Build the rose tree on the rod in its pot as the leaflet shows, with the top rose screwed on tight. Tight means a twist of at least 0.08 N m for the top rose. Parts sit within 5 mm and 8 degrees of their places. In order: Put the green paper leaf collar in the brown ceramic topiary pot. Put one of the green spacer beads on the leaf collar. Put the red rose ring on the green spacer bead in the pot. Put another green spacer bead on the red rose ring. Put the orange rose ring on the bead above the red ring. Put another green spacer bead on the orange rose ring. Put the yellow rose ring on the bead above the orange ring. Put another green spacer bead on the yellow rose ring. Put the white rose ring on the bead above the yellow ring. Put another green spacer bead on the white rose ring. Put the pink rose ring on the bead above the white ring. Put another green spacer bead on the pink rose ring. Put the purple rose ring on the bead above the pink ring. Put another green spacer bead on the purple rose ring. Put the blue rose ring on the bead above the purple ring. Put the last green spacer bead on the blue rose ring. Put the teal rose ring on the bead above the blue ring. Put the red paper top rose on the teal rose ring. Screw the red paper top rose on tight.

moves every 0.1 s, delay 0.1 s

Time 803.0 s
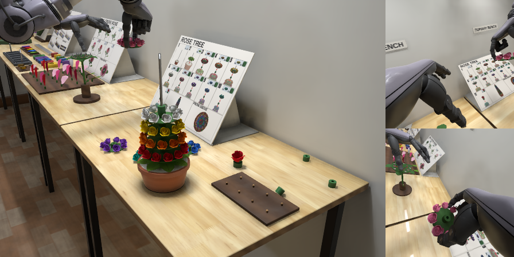C522 R453538543488599503524500597046t515506624i524588625m505545563r488543556l472540551e388521489 L410548594565575484426556464096t515512623i526395624m505394625r484394622l460398603e301525541

R498453499500497501500
R499463499
R500483500
hold
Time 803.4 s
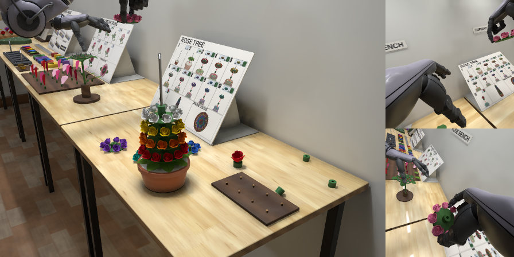C522 R453523543488599502521500598046t515506624i524588625m505545563r488543556l472540551e393518493 L410548594565575484426556464096t515512623i526395624m505394625r484394622l460398603e301525541

R500500500
hold
B499497500
B498491500
B496483500
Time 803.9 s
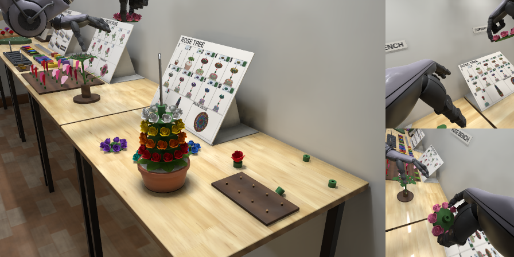C522 R453523541487599502521500598046t515506624i524588625m505545563r488543556l472540551e394518491 L410548593564575484426556464096t515512623i526395624m505394625r484394622l460398603e301525539

B493474499
B491466499
B489458499
B487451499
